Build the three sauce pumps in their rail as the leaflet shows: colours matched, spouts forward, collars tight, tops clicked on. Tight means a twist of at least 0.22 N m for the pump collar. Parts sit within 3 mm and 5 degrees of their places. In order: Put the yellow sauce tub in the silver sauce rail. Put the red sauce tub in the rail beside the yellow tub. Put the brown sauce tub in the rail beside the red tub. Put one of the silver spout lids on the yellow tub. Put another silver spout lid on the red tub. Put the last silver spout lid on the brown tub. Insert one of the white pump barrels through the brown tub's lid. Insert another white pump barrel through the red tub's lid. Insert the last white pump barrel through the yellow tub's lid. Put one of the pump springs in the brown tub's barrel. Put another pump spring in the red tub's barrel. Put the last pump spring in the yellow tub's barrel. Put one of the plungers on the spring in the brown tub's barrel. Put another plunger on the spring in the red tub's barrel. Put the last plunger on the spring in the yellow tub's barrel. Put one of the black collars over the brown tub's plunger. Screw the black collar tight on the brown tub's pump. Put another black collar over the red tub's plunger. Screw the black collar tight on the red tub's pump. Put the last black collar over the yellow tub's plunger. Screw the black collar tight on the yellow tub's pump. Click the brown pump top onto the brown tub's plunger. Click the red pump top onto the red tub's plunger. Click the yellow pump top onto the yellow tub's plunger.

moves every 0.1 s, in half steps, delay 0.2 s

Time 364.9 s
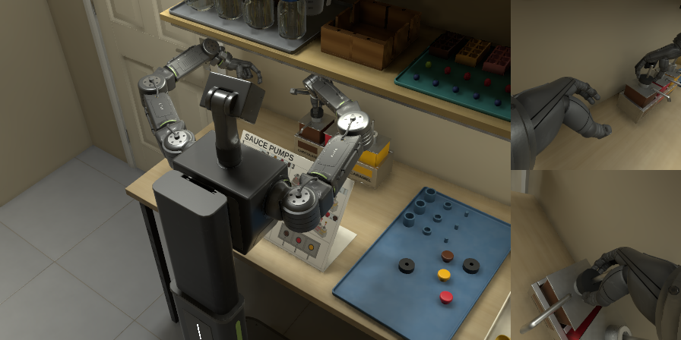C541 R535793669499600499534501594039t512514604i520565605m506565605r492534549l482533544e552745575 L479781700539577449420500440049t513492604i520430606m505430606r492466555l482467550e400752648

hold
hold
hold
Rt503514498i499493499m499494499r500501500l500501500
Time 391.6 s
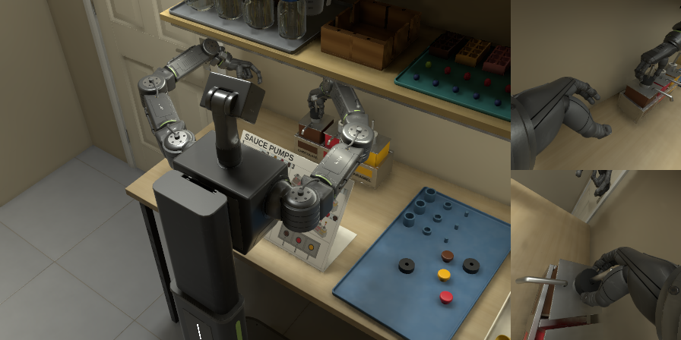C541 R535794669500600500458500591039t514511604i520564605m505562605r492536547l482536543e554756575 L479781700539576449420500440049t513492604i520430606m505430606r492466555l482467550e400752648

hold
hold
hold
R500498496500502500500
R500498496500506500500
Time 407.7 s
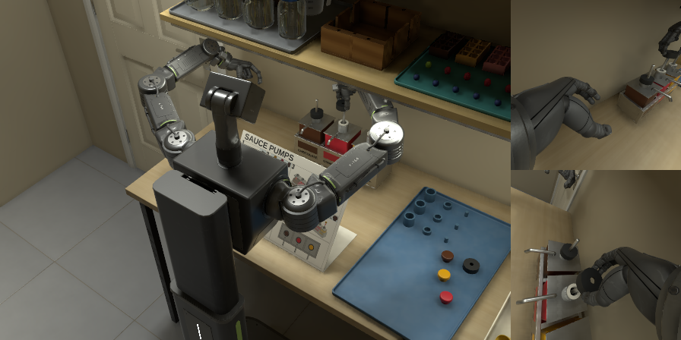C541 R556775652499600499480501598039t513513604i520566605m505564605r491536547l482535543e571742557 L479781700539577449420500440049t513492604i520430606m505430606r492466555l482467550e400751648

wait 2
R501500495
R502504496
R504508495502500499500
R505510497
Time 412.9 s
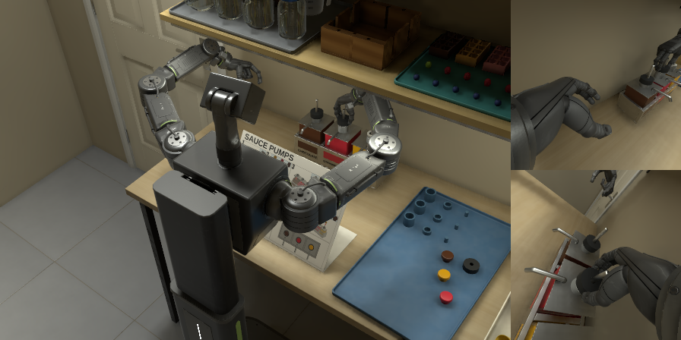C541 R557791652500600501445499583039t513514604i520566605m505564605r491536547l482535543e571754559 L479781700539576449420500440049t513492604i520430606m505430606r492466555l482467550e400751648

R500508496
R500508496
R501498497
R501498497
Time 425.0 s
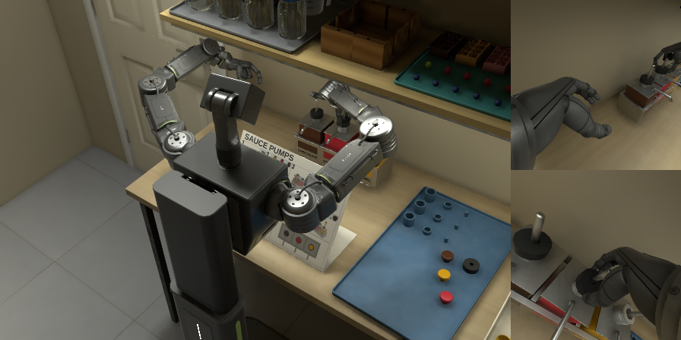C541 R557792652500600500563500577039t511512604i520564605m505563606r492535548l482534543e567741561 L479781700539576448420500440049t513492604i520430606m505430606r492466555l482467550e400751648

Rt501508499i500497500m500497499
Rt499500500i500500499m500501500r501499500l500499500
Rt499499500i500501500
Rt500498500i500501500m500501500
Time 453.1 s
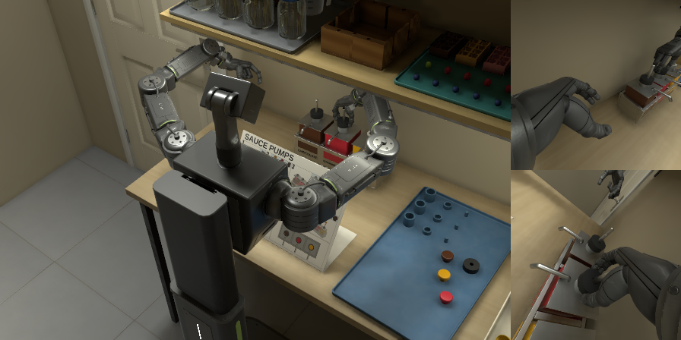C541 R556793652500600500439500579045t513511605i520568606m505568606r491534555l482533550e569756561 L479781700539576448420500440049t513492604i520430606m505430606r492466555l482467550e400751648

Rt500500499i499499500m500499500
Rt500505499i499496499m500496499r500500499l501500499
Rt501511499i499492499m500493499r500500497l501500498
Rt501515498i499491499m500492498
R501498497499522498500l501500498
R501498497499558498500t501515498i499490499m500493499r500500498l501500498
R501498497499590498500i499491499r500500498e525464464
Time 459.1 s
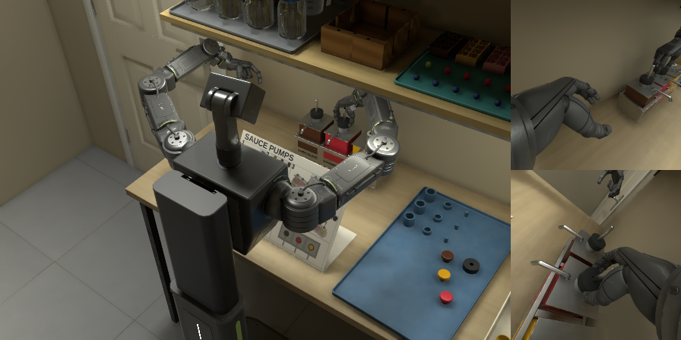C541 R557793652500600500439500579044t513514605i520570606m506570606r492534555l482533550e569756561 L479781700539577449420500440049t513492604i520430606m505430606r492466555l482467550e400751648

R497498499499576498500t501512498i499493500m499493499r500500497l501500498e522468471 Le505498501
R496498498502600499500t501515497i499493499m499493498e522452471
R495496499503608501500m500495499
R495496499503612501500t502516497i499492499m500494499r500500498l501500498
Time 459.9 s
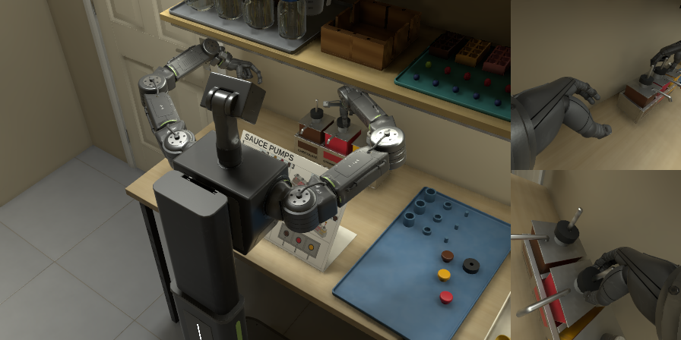C541 R557793652500600499517501598039t511516604i520568605m505567605r492534551l483533547e572745556 L479781700539577449420500440049t513492604i520430606m505430606r492466555l482467550e400751648

R499496498502540499500r500500498l500501498
R501496497
hold
Rr499501499l500501499
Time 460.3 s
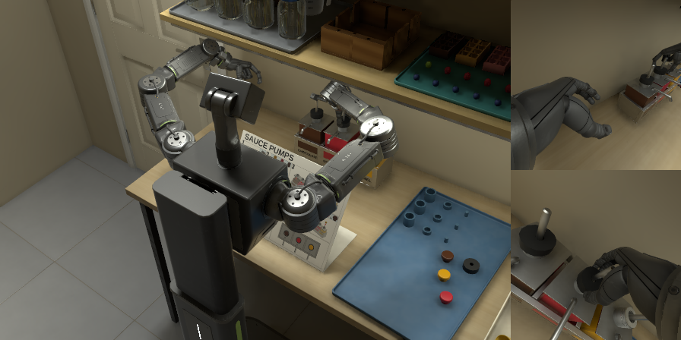C541 R556793652500600500560500580039t511516604i520568605m505567605r492534549l483533545e567740561 L479781700539576448420500440049t513492604i520430606m505430606r492466555l482467550e400751648

hold
hold
hold
R499496498t503515497r500501499l500501500
hold
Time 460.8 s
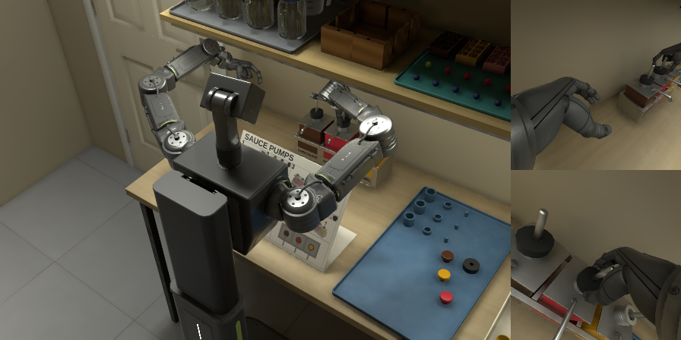C541 R557793652500600500562500579039t512516604i520568605m505567605r491534548l482534543e567740561 L479781700539576449420500440049t513492604i520430606m505430606r492466555l482467550e400751648

hold
Rr500501500
Rt501507499i500496500m500497500
Rt500499500i500501500m500501500r500499500
Rr500499500
Rt500499500i500502500m500502500
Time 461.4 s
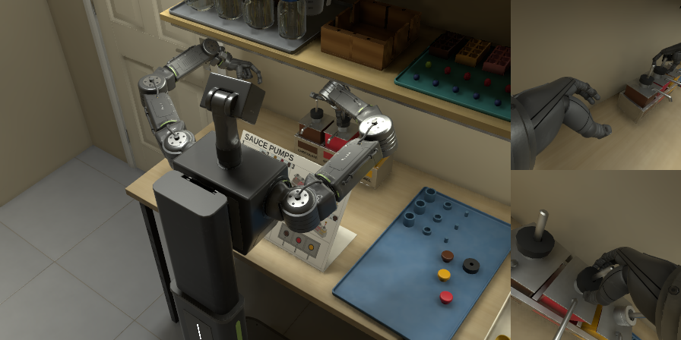C541 R556793652500600500562500579039t512516604i520568605m505567605r491536547l482535543e567740561 L479781700539576449420500440049t513492604i520430606m505430606r492466555l482467550e400751648

Rt500499500i500502500m500502500
Rt500497500i500504500m500504500
Rt501492500i500504500m500505500r500500502l500499501
Rt501493500i500502500m500503500r500499505l501498503
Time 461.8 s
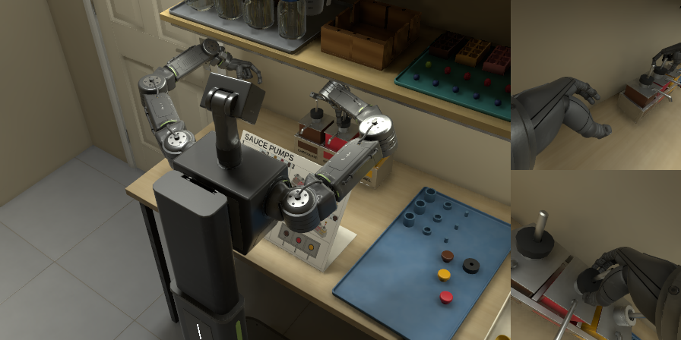C541 R557793652500600500562500579044t511513605i520570605m505569605r492535547l482535543e567740561 L479781700539577449420500440049t513492604i520430606m505430606r492466555l482467550e400751648

Ri500499500m500501500r500499504l500499503
Ri500499500l500499504
R502498496500476500500r500500502l500499503
R502498496500440500500l501499503
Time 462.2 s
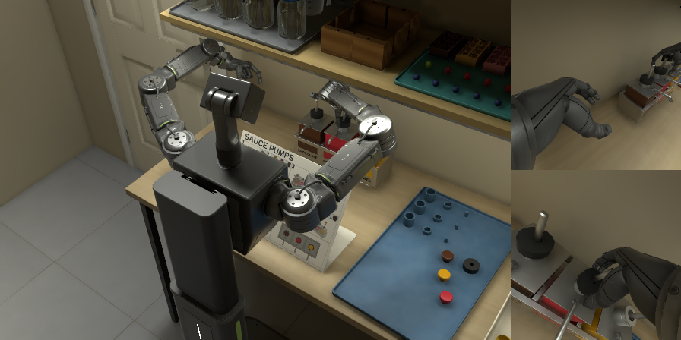C541 R556793652500600500562500579054t512506605i520573605m505573605r492534551l482534546e567740562 L479781700539576448420500440049t513492604i520430606m505430606r492466555l482467550e400751648

R502498496500410500500r500500502
R503500494500394500500r500500502
R502498496503388501500l500500501
R502498496503386501500e510550497
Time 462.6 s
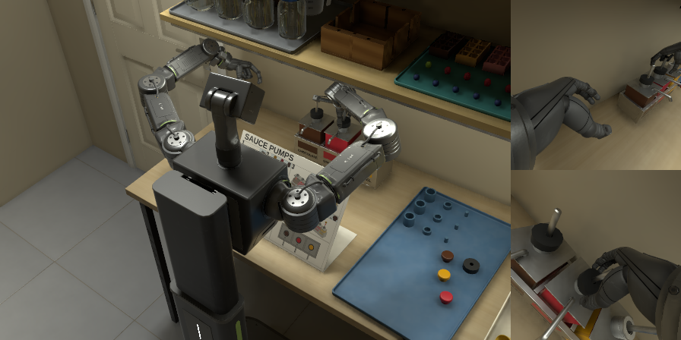C541 R556793652500600499539501592054t512506605i520572605m505573605r492534553l482533549e570742558 L479781700539576448420500440049t513492604i520430606m505430606r492466555l482467550e400751648

R503498498503386501500r500500501e494552517
R501498497504386502500e477552539
R500498496504408502500e470536540
R498502497504444502500
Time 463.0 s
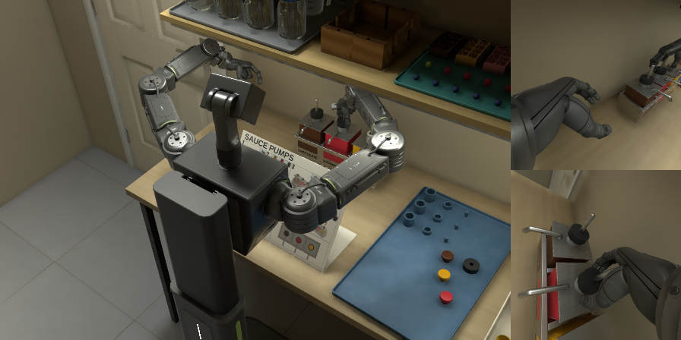C541 R557793652501600499475502597054t512506605i520572605m505573605r492534555l482533550e573750556 L479781700539577449420500440049t513492604i520430606m505430606r492466555l482467550e400751648

hold
R500496496
R500498496500498500500
R501498495
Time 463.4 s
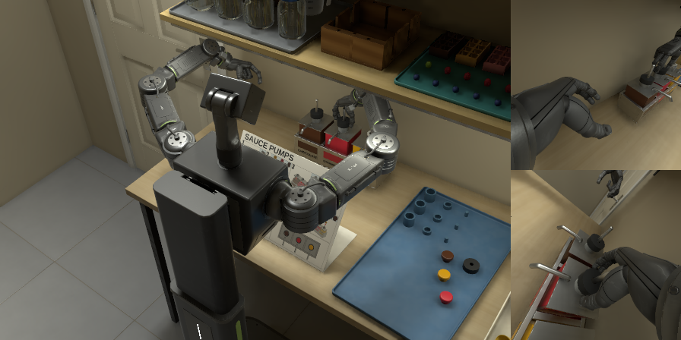C541 R557793652500600500439500579054t512506605i520572605m505573605r492534555l482533550e569755561 L479782700539576448420500440049t513492604i520430606m505430606r492466555l482467550e400751648

hold
hold
hold
hold
hold
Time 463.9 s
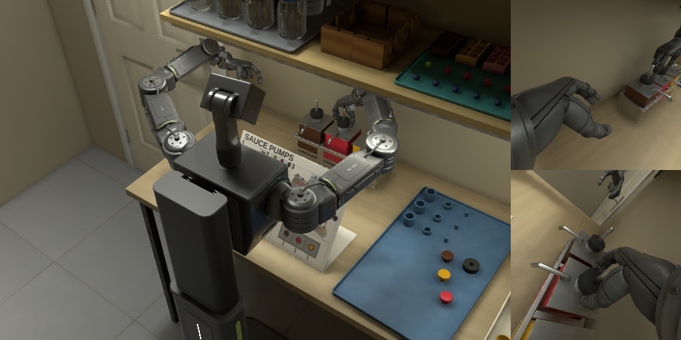C541 R557793652500600500438500579054t512506605i520572605m505573605r492534555l482533550e569755561 L479781700539576449420500440049t513492604i520430606m505430606r492466555l482467550e400751648

R500500496
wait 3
Rt500503500i500497500m500497500
Rt500505500i500495500m500495500
Rm500495500
Rt500505500i500495500m500495500
Rt500504500i500495500m500501500
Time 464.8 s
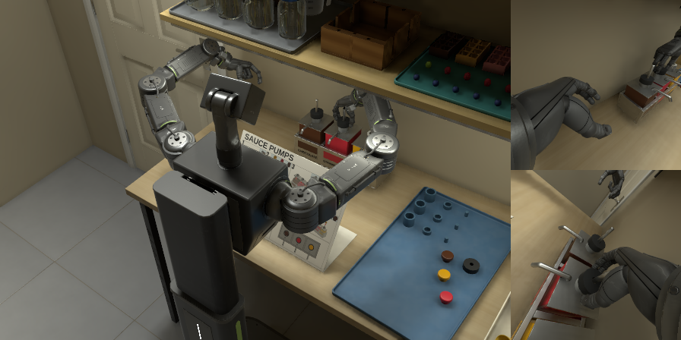C541 R557793652500600500438500579048t512509605i520569605m505570605r492534555l482533550e569755561 L479781700539576449420500440049t513492604i520430606m505430606r492466555l482467550e400751648

Rt500504500i500495500
Rt500501500i500499500m500498500
Rt501506499i499496499m500494499r500500499l500500499
Rt501512498i499493499m500492499r500500497l500500498
Rt501515498i499492499m500493499l501500498
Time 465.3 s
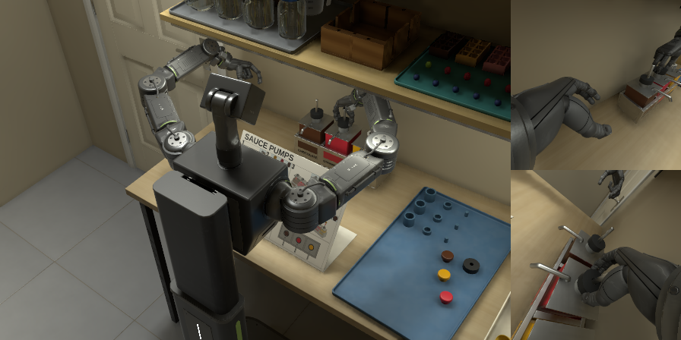C541 R557793652500600500438500579043t512512605i520566606m505569605r492534555l482533550e569755561 L479781700539576449420500440049t513492604i520430606m505430606r492466555l482467550e400751648

R500498496500508500500t501515498i499491499m500492499l501500498
R500498496500540500500t501515498r500500498l501500498
R500498496500576500500i499491499m500492498r500500498l500500498
R500496496500600500500t501511499i499494500m500495499r500500498l500500498
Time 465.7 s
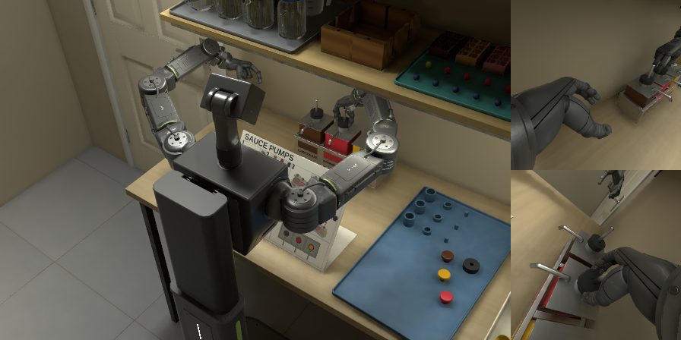C541 R557793652500600500439500579040t512513604i520565605m505567605r492534553l483533548e569755561 L479781700539576448420500440049t513492604i520430606m505430606r492466555l482467550e400751648

R500496496502610499500t502512498i499493499m500494498r500500498l500500498
R498496497503612501500t502514498i499492499m500493499r500500498e494438497
R496496498503614501500t502516497i499491498m500492498r500501498l500501498e479440515
R498496497503614501500e465450532
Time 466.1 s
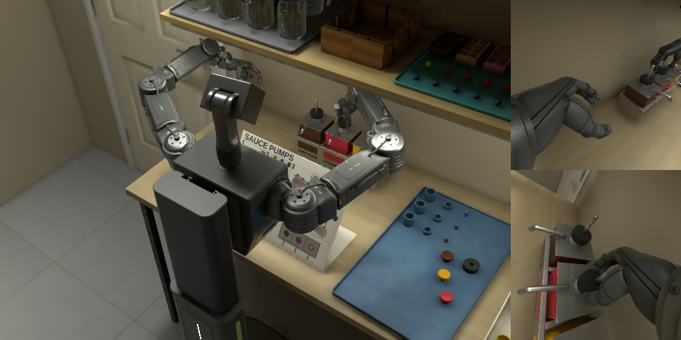C541 R557793652501600499484501599040t512513605i520565606m505566605r492534550l483533545e573749555 L479781700539576448420500440049t513492604i520430606m505430606r492466555l482467550e400751648

R500496496502608499500r500501499
R501496497502576499500r500501499l500501499
hold
hold
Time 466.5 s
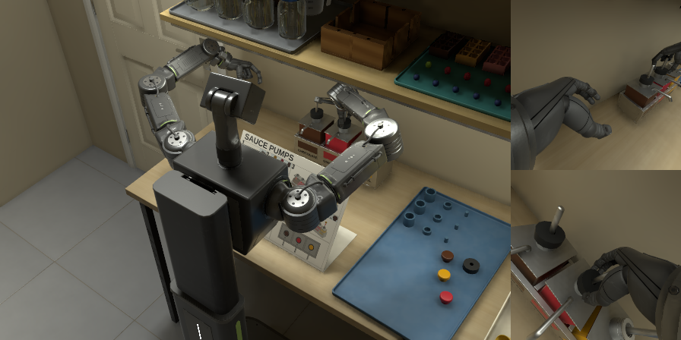C541 R557793652500600500547500588040t512513605i520565605m505566605r492534548l482534544e569740559 L479781700539576448420500440049t513492604i520430606m505430606r492466555l482467550e400751648

Rt503513498i499493499m500494499r499501499l500501500
Rt503511498i499494499m500495499
hold
Rm500496499
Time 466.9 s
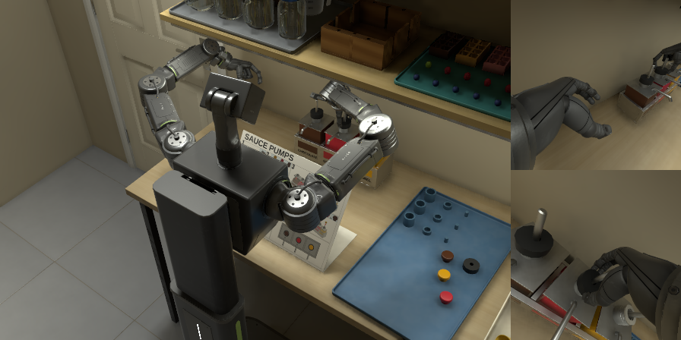C541 R557793652500600500562500579040t512513605i520565605m505566605r492535547l482535543e567739561 L479781700539577449420500440049t513492604i520430606m505430606r492466555l482467550e400751648

hold
R498496497
hold
hold
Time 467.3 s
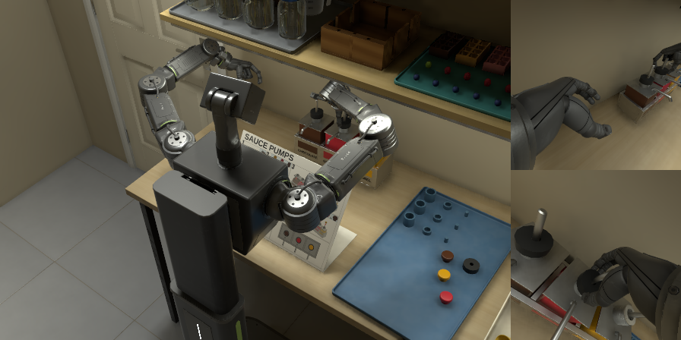C541 R557793652500600500562500579040t513513604i520565605m505566605r491536547l482535543e567739561 L479781700539576448420500440049t513492604i520430606m505430606r492466555l482467550e400751648

hold
Rt501508499i499496499m500497499
Rt500502500i500499500m500499500
Rt500499500i500501500m500501500
Rt500499500i500501500m500501500
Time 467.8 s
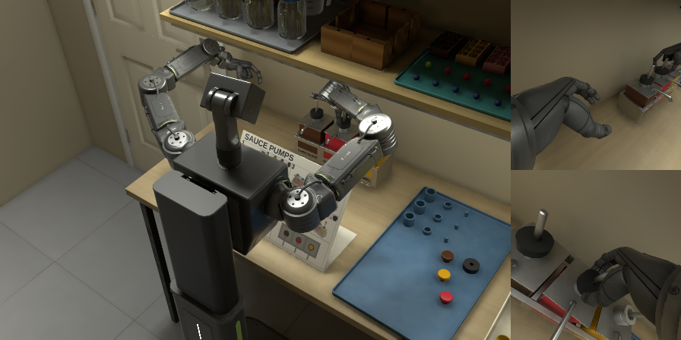C541 R557793652500600500562500579041t513512604i520565605m505566605r491536547l482535543e567739561 L479781700539576448420500440049t513492604i520430606m505430606r492466555l482467550e400751648

Rt500498500i500502500m500502500
Rt500498500i500503500m500503500
Rt500495500i500505500m500505500r500500501l500500501
Rt500496500r500500503l500498502
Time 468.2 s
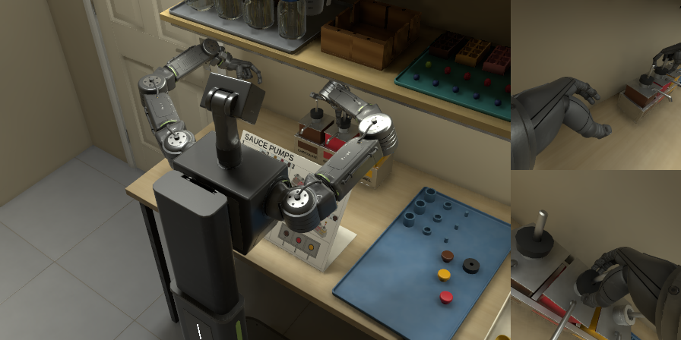C541 R557792652500600500562500579045t512510604i520567605m505568605r491536547l482535543e567739561 L479781700539576449420500440049t513492604i520430606m505430606r492466555l482467550e400751648

Ri500503500r500499503l501498505
Rr500498505l500499503
R500498496500492500500
R501498497500460500500r500501503l500500501
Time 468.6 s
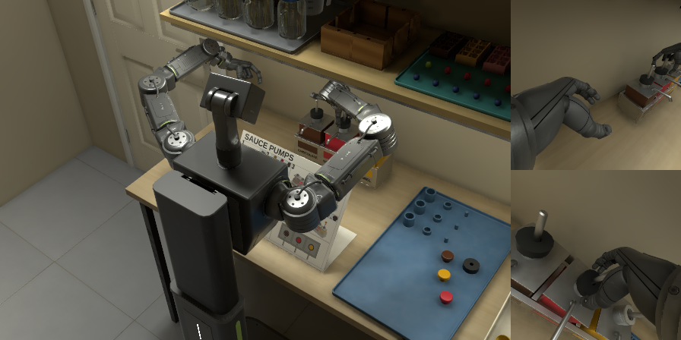C541 R557793652500600500562500579053t512506604i520572605m505572605r491535550l482533546e567739561 L479781700539576449420500440049t513492604i520430606m505430606r492466555l482467550e400751648

R501498497500424500500r500500502
R502500496500400500500l500500501e535532465
R504498495503390501500m501500500l500500501e530540473
R504498495503388501500r500500501l500500501
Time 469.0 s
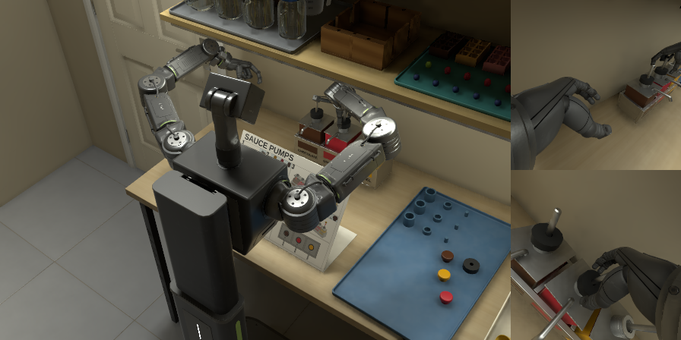C541 R556793652500600499539501592054t512506604i520572605m505572605r491534554l482533548e569740559 L479781700539576448420500440049t513492604i520430606m505430606r492466555l482467550e400751648

R503498498503386501500
R502498499503386501500l501500501
R502500499502394503500
R501500497502424503500
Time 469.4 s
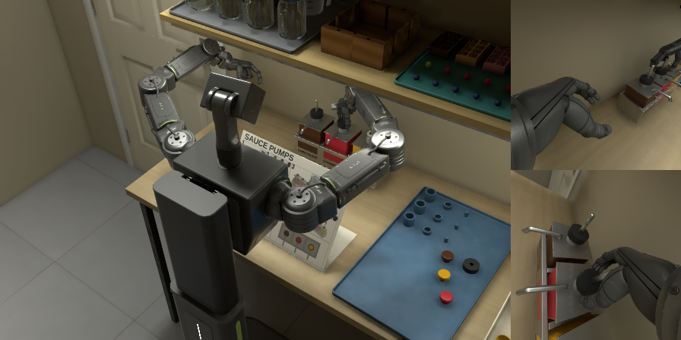C541 R557793652501600499476501597054t512506604i520572605m506572605r491534555l481533549e573748555 L479781700539577449420500440049t513492604i520430606m505430606r492466555l482467550e400751648

R498500497
Rl500499501
hold
hold
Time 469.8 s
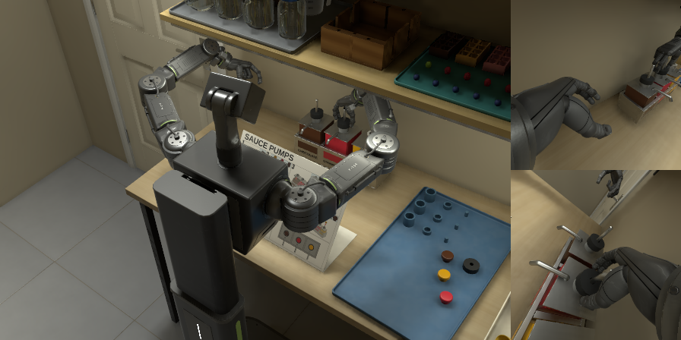C541 R557793652500600500439500579054t512506604i520572605m506572605r491534555l482533549e569755561 L479781700539576448420500440049t513492604i520430606m505430606r492466555l482467550e400751648

hold
hold
hold
R502500496
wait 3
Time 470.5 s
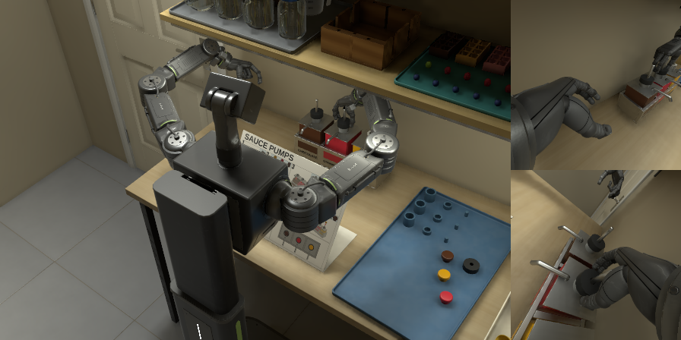C541 R557793652500600500439500579054t512506604i520572605m506572605r491534555l482532550e569755561 L479781700539576448420500440049t513492604i520430606m505430606r492466555l482467550e400751648

Rt500501500i500499500m500499500
Rt500505500i500494500m500495500
hold
Rt500505500i500495500m500495500
Rt500505500i500495500m500495500
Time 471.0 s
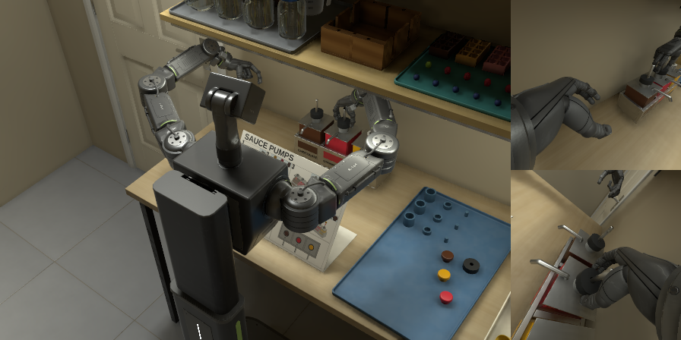C541 R557793652500600500439500579048t512508604i520569605m506570605r491534555l482532550e569755561 L479781700539576449420500440049t513492604i520430606m505430606r492466555l482467550e400751648

Ri499500500m500495500
Rt500499500m500499500
R498498497500522500500t500506500i499497500m500498499l500500499
R498500497500556500500t501512498i500493499m500495498r500500497l501500498e521476472
R495500496500586500500t501516497i500492499m499493498
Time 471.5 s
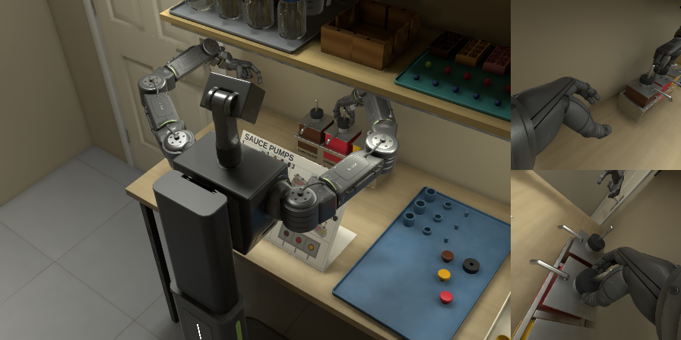C541 R557793652500600500439500579042t512511605i520567605m506566606r491534555l482532550e569755561 L479781700539576448420500440049t513492604i520430606m505430606r492466555l482467550e400751648

R494500497502602499500t502515498l501500498
R492498498503608501500t503516498i499492499m500493499r500500498l501500498
R494498497503608501500m500493499r500500498
R495500499503608501500t505516497r500500498l500500498
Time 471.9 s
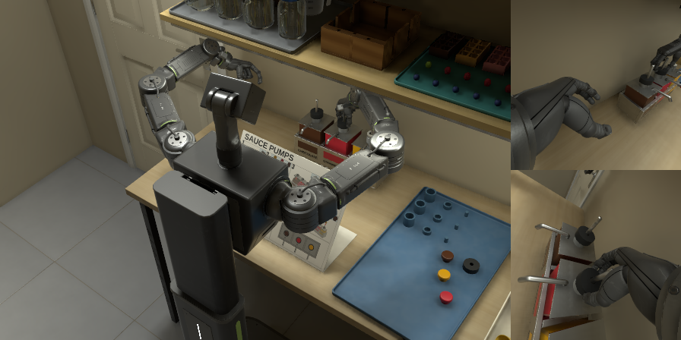C541 R557793652501600499475501597039t511513604i520565605m505564605r491534553l483532548e573749556 L479781700539577449420500440049t513492604i520430606m505430606r492466555l482467550e400751648

R496500498502608499500r500500498l500500498e461456537
R496500498502588499500
R496498498502554499500t506515497r500501498l500501498
hold
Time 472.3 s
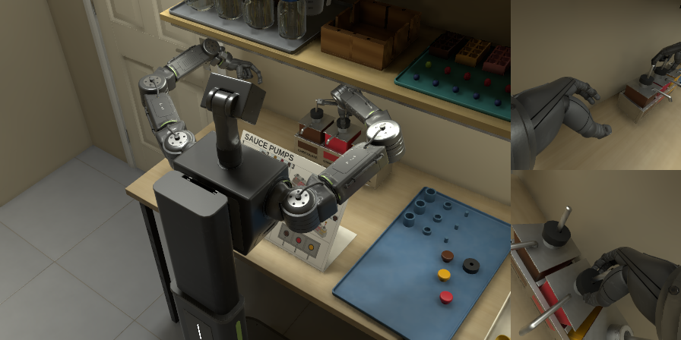C541 R557793652500600500537500593038t510514604i520565605m505564605r492534551l483533546e570740558 L479781700539577448420500440049t513492604i520430606m505430606r492466555l482467550e400751648

R499498498500508500500
Rt506515498i499491499r500501498l500501499
hold
R496498498t503511499i499494499m500495499r500500499
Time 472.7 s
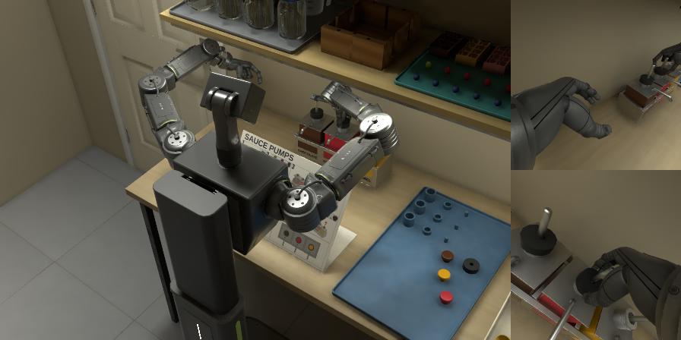C541 R557793652500600501558499582039t511514604i520565605m505564605r492535549l482533544e567738560 L479781700539577449420500440049t513492604i520430606m505430606r492466555l482467550e400751648

Rt500503500i500498500m500499500r500500501
Rt499499500i500501500m500501500l500499501
Rt500499500i500501500m500501500r500500501
Rt500498500i500502500m500502500
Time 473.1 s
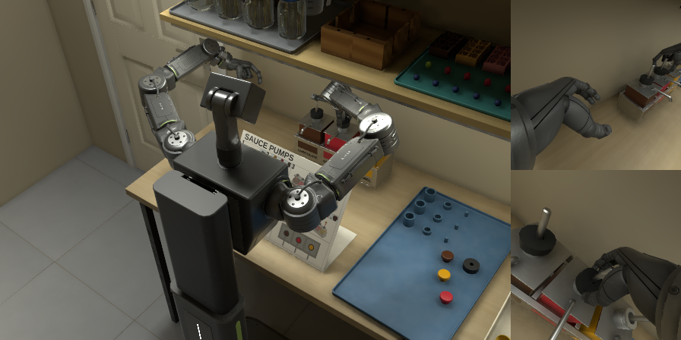C541 R557793652500600501558499581040t512513604i520566605m505564605r492535548l482534543e567738561 L479781700539577449420500440049t513492604i520430606m505430606r492466555l482467550e400751648

Rt500498500i500502500m500502500
Rt501494500i500506500m500507500r500500501l501500501
Ri500504500m501507500r500498503l500500502
Rm501504500l500500502
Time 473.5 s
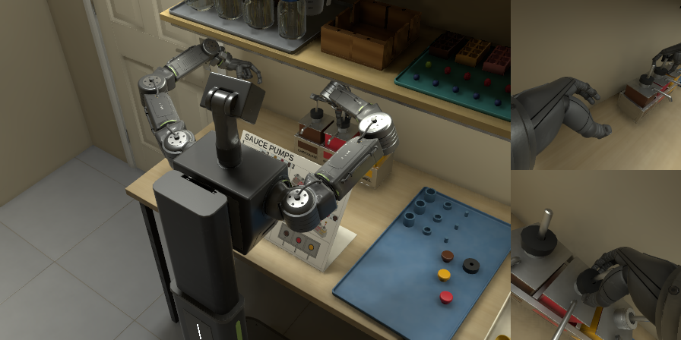C541 R556793652500600500558500582044t511511604i520568605m505567605r492535549l482533544e567738561 L479781700539576449420500440049t513492604i520430606m505430606r492466555l482467550e400751648

Rr500498503
R501500497500492500500r500500502l500500501
R501500497500462500500r500500502l500500501
R500500496498428501500l500500501
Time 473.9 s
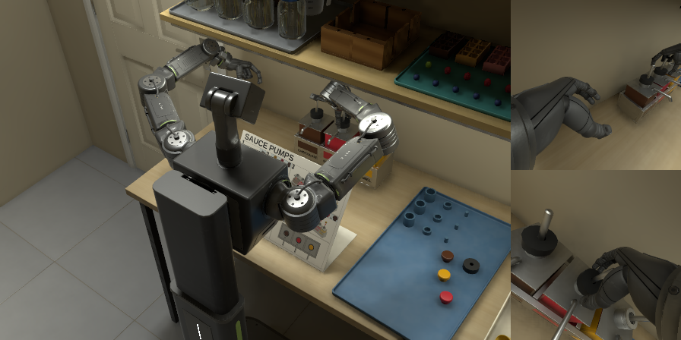C541 R556793652500600500558500582054t512506604i520572605m506573606r492533552l482533546e567738561 L479781700539576449420500440049t513492604i520430606m505430606r492466555l482467550e400751648

R501498495500404500500r500500502l500500501
R503498494500394500500r500501502l501500503
R504498495501390502500
R502498496501390502500
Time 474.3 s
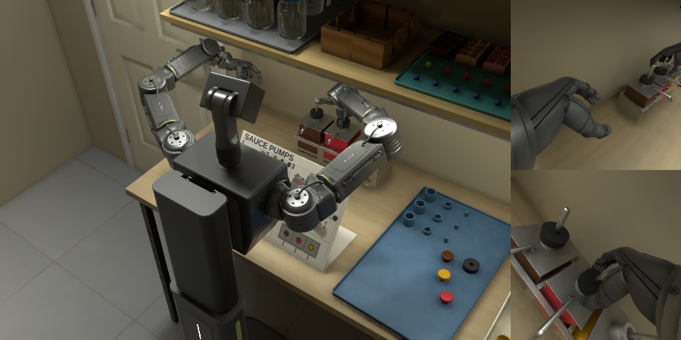C541 R556793652500600499529501596054t512506604i520572605m506573606r492533554l482533547e570741557 L479781700539576448420500440049t513492604i520430606m505430606r492466555l482467550e400751648

R501498497501390502500
R498498497502398503500
R498500497504428502500e474526534
hold
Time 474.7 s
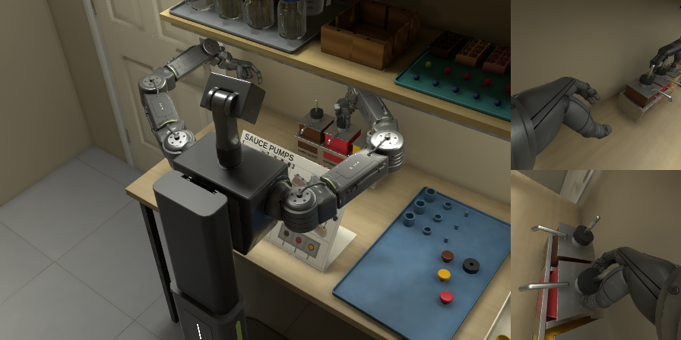C541 R556793652501600498466502594054t512506604i520572605m506573606r492534555l482533550e572750557 L479781700539577449420500440049t513492604i520430606m505430606r492466555l482467550e400751648

hold
R501498495500496500500
hold
hold
